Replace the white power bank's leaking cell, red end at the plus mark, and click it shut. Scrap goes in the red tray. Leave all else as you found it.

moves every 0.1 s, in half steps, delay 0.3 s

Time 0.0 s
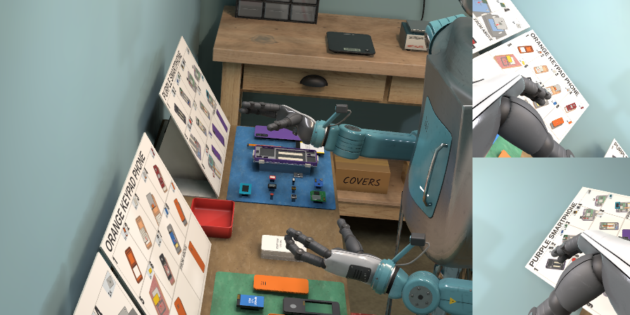C527 R526685660413483453453498588096t515488623i521606624m504606625e645706684 L551698562452485587587503549096t515512623i521394624m504394625e662695513

hold
Lm500502500
Li498500500m500519499
Li496500500m500544485
Li495500500m501555462
Lm502541456
Li498500500m502518469
Lm501504487
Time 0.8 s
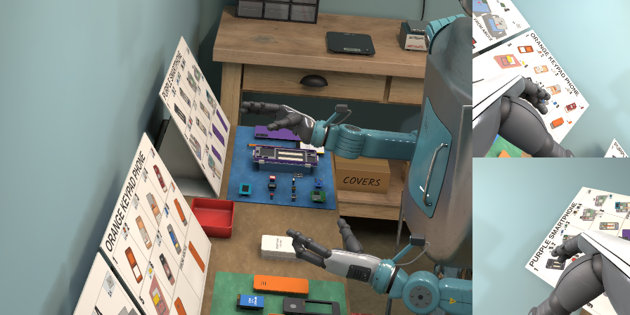C527 R526685660413483453453498588096t515488623i521606624m504606625e645706684 L551698562452485587587503549086t515512623i518395624m504428617e662695513

Lm500501494
Lm500500495
B502496499
B507485498
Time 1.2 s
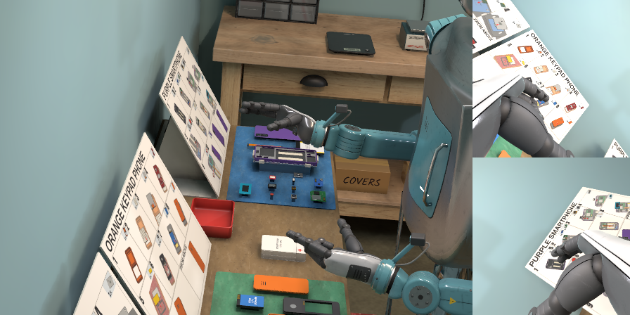C527 R526685660413483453453498588096t515488623i521606624m504606625e645706684 L551698562452485587587503549071t515512623i516395624m506456578e662695513

B513472496
B518460494
B521453493
B522450493
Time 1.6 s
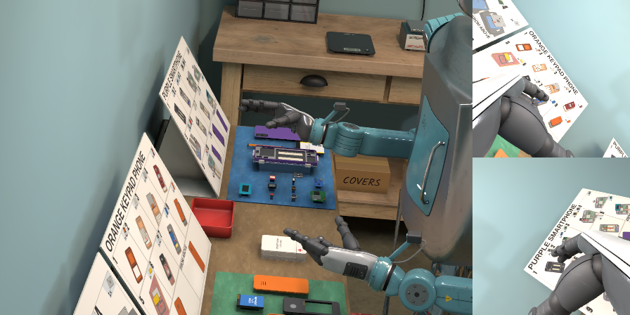C527 R524685664413483453453498588096t515488623i521606624m504606625e643706687 L549698566453484587587503548072t515512623i516395624m506456574e661695516

B521452493
B519458493
B514469495
B508482497
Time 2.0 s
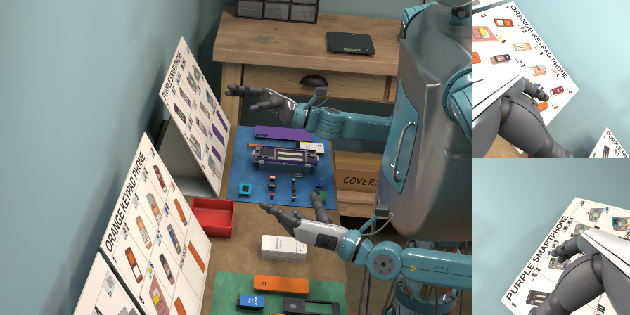C527 R515686688412483455455498589096t515488623i521606624m504606625e636706706 L538698590454485588589503546072t515512623i516395624m506456574e650695535

hold
hold
hold
hold
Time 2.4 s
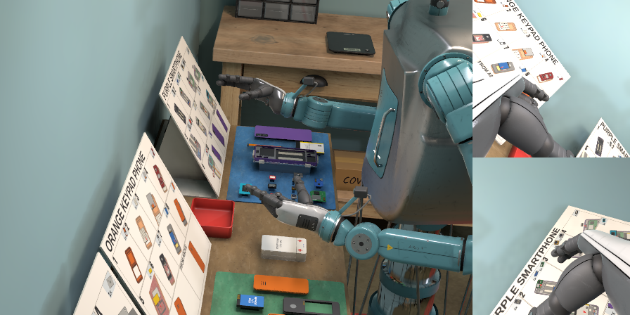C527 R511686702412483456456499590096t515488623i521606624m504606625e631706721 L532698603456485588589503545072t515512623i516395624m506456574e642695550

hold
hold
hold
R506502482507496502500 L506504498494502505500
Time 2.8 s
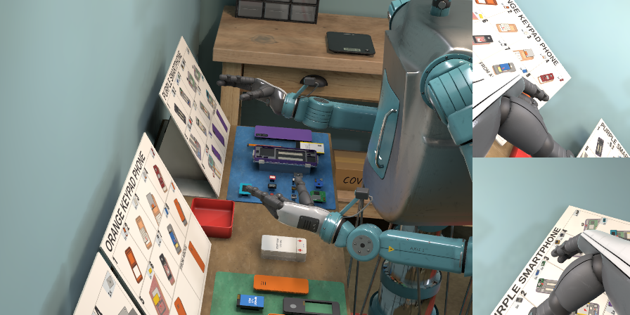C527 R511686701412483456456498590096t515488623i521606624m504606625e631706721 L533698602456485588589503545072t515512623i516395624m506456574e642695549

R510506462515490503500 L512506498487506509500
R512508453521484503500 L512508498479510513500
R512510453528480505500 L510510497476512515500
R512512456529478507500 L509510498473512518500
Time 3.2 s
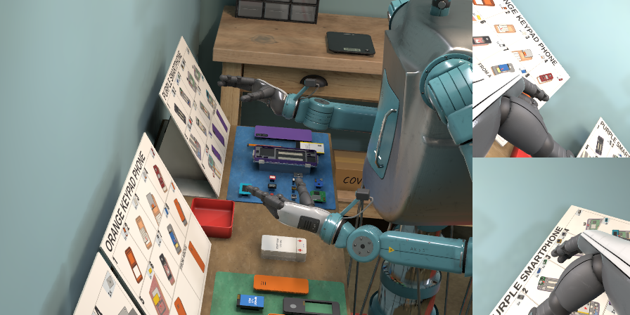C527 R512686697413484453453493588096t515488623i521606624m504606625e632706721 L534699602458488590590508543072t515512623i516395624m506456574e642694548

R512512458529478507500 L507508499472512519500
R512512458531478505500 L507510499472512519500
R510514460531478505500 L507510499472512519500
R510514460531476505500 L507510499472514519500
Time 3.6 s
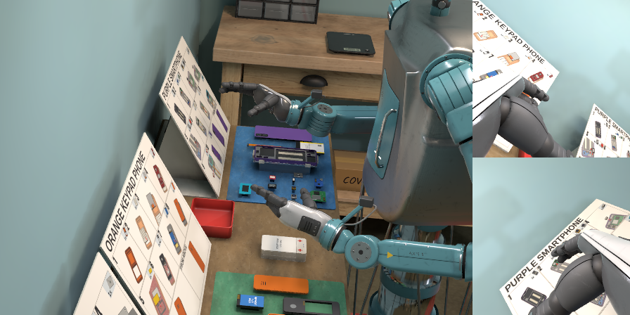C527 R515688688421491439443476578096t515488623i521606624m504606625e632704725 L536701602466499594591525534072t515512623i516395624m506456574e639692543

R510514460531476505500 L507510499470514518500
R510514460531478505500 L507510499470512518500
R510516460531478505500 L507510499472512519500
R510516460532478507500 L507510499472514519500
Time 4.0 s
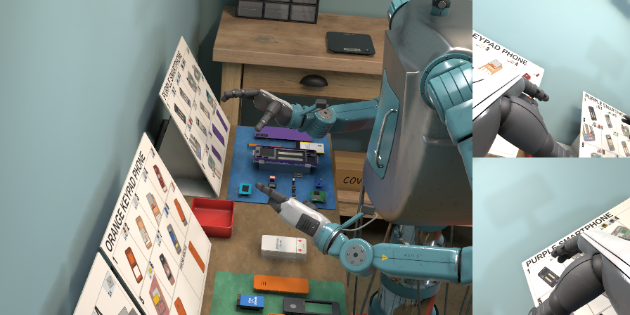C527 R518692679432504426432457560096t515488623i521606624m504606625e628702734 L538704602474515595588543517072t515512623i516395624m506456574e635690537

R509516458532478507500 L507510499472514519500
R509514458531478505500 L507510499472512519500
R512514458531478505500 L507510499472512519500
R512516458529476507500 L508510501472512519500e487486482
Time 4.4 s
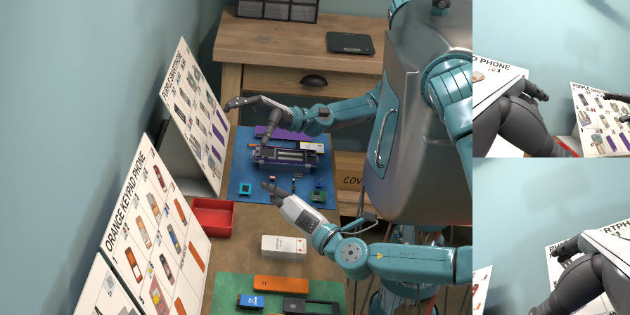C527 R520696669444520419427443537096t515488623i521606624m504606625e623699740 L540707602479532592582557498072t515512623i516395624m506456574e631686531

R509516458529476507500 L508510501470512518500e487484482
R509516458531478505500 L507510502470514518500
R511514457531478505500 L507510502472514519500
R511516457531478505500 L508512501472512519500
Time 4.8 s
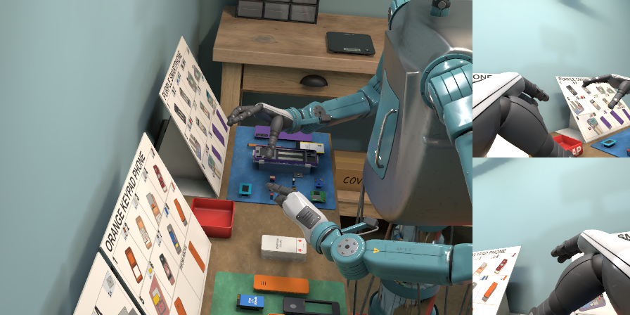C527 R523701659458538418426433506096t515488623i521606624m504606625e615699743 L542710601482551584570566475072t515512623i516395624m506456574e627682526

R511516457531478505500 L508512501472512519500
R511516457531478505500 L508512501472512519500
R511516457531478505500 L508512501470512518500
R511518457531478505500 L508510503470514518500
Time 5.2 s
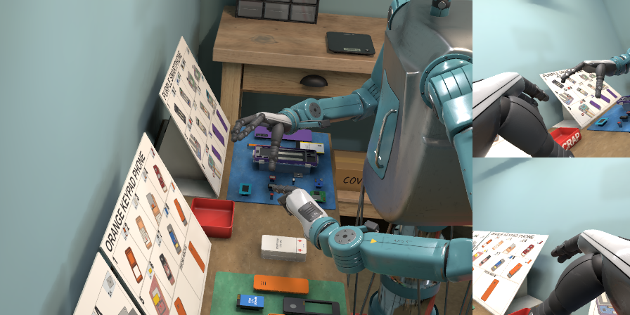C527 R526705650470556423430432479096t515488623i521606624m504606625e612701738 L544713601481565573557568454072t515512623i516395624m506456574e624677521

R509518455531478505500 L507510502472514519500
R509518455531478505500 L508512501472512519500
R512518456531478505500 L510514502472512519500
R512518456531478505500 L508512503472514519500
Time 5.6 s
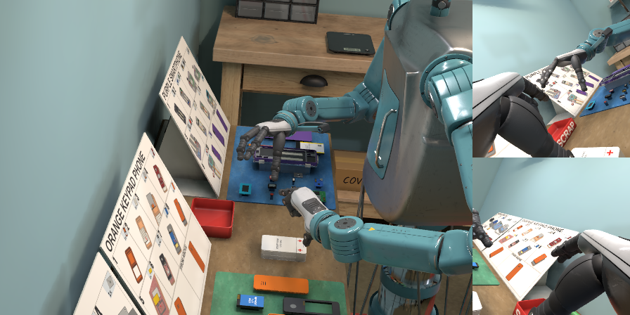C527 R528709642478570432437437456096t515488623i521606624m504606625e606703734 L545716601478576562544564437072t515512623i516395624m506456574e620673518

R512518456531478505500 L508512503470514518500
R511518454529478507500e455498460 L510514502470512518500
R512518456529478507500 L510514502473512518500
R512516458528480505500 L510512502475512516500
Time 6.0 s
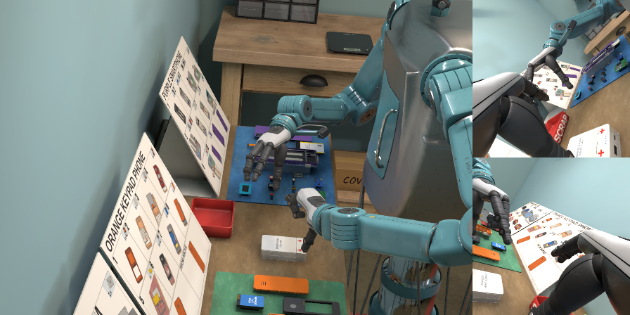C527 R530713632485583447448447432096t515488623i521606624m504606625e596703729 L547719601471584547529554421072t515512623i516395624m506456574e614667514

R509514464525482505500 L508510501476510515500e476480494
R509514464525482505500 L508510501476510515500e498502501
R512516458528480505500 L511512504475512516500
R514518454531480505500 L510514502472512519500
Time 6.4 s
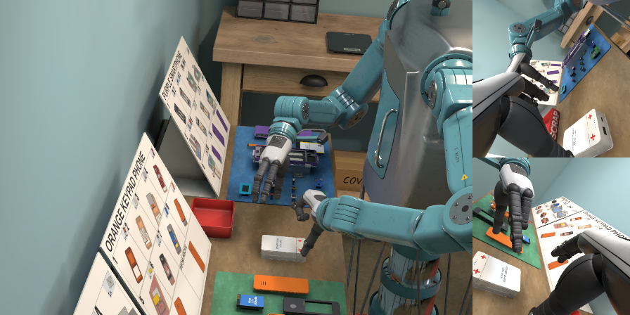C527 R533718624488592464462462416096t515488623i521606624m504606625e586702720 L548722601463587532515540409072t515512623i516395624m506456574e606659511

R512520453531478505500 L508516501472512519500
R514520451528478505500 L508516501472512519500
R516520447528480505500 L508516501473512518500
R516520447525484505500 L508516501476510515500
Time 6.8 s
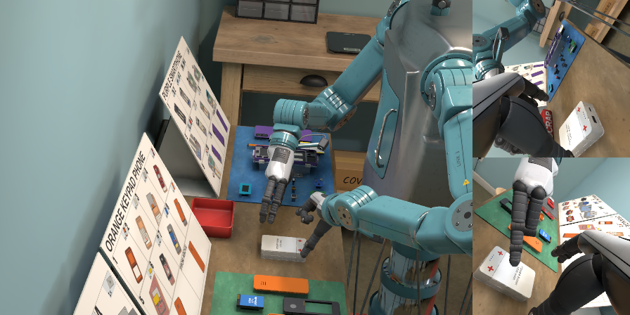C527 R535722615488598483477480405096t515488623i521606624m504606625e577699710 L550725601454587519503523403072t515512623i516394624m506456574e608662512

R514518451515490503500e475478453 L508518501481508511500
R511514467506494500500e479482476 L508514501488504508500
R504506486e489490491
hold
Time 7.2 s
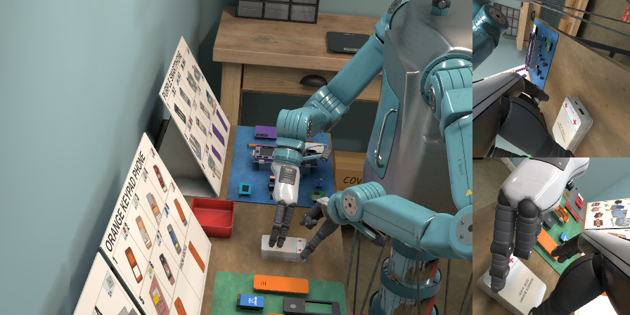C527 R538726605486599500490499400096t515488623i521606624m504606625e569694696 L551728601445583507493504400072t515512623i516394624m506456574e611668515

R502500499
hold
R501504504t500504501i500495501m500495500 L500504503t500495501i500504501
R502510512t500510501i500490501m500489500 L500510513t500490501i500510501
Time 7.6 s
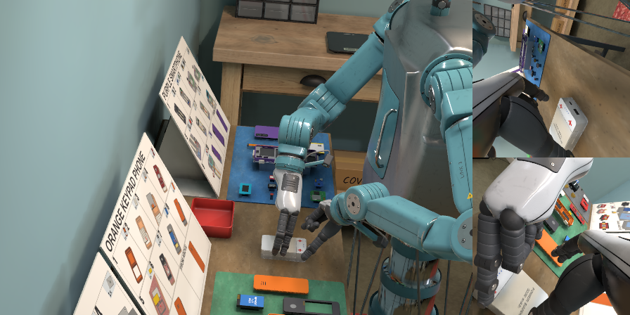C527 R539728602486599501492500400096t515488623i521606624m504606625e566692693 L552729601443582505492500400072t515512623i516394624m506456574e613670516

R504516517t500510501i500488501m500488500 L498516520t500489501i500511501
R504518520t500507501i500495500m500499500 L498520520t500494500
R503520516t500511501i500494501m500498500 L499522517t500495500i500505500
R502522512t500501500i500499500m500498500 L500522513t500496501i500505501e498518513
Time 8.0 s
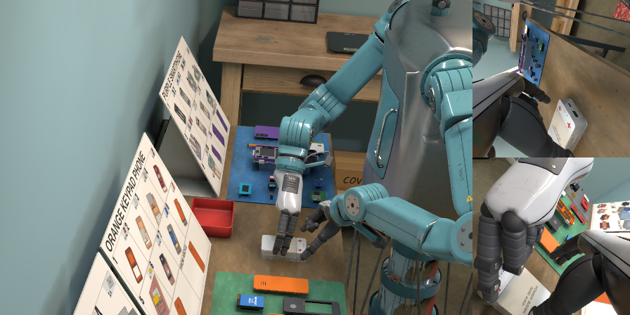C527 R540730604486599501492500400084t515497624i521596626m504596625e567693695 L552731603443582505492500400058t515503624i516404625m506456574e613674518

R502524509t500502500i500497500m500495500 L501522510t500483501i500517501m500500498
R501522504t500500499m500495500 L500522503t500496500i500504500m500500501
R501516502t500513500i500493500m500495500 L500516500t500489500i500511500m500500498
R500508500t500499500i500500499m500499500 Lt500507499i500491499m500500501
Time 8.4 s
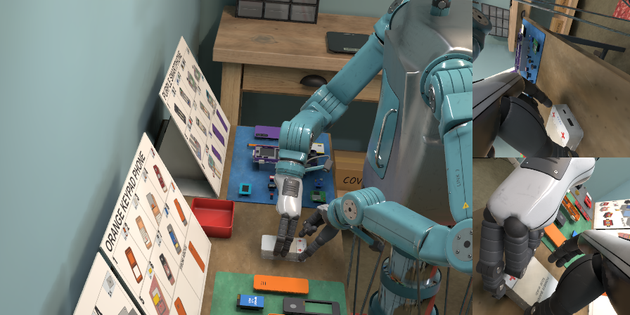C527 R540734607486599501492500400076t515502625i521592626m504594625e569694698 L552736606443582505492500400045t515495625i516413626m506456574e613679522

Rt500498500i500501500m500499500 L500502500t500506499
Ri500503500 Lt500508499
Rt500502499i500495500m500495500 Lt500496500i500504500
R500500500i500496500 Li500505500
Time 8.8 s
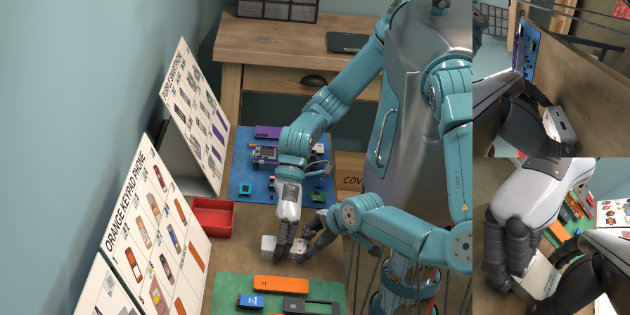C527 R540736607486599501492500400070t515505625i521589625m504590625e570695698 L552738606443582505492500400045t515494625i515412626m506457574e614680522

Rt500503500i500496500m500495500 Li500505500
Rt500505500i500495500m500495500 Lt500496500i500505500
Rt500505500m500495500 Lt500497500i500505500
Ri500495500m500495500 Lt500497500i500505500
